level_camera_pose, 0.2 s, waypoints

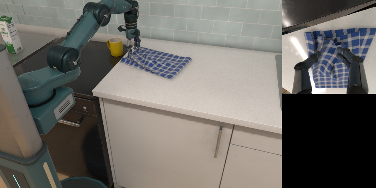R -65 583 1224, 2 100 2, 55 -3 84, 36, tips 0 -26 122, 10 24 123, -10 25 123. Camera 699, -2 58 81, 100 4 0
R484646556502600502555497584036t500500500i500500500m500500500

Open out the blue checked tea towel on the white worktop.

R484646556501600502555498584036
